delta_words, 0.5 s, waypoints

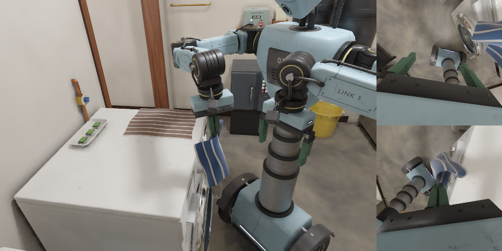R 57 424 620, 8 100 -2, -97 8 -21, 2. L 218 407 509, 0 100 0, -57 0 82, 110. Camera 1448, -3 54 84, 100 5 0

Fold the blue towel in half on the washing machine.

R right 0 close 2 L right 0
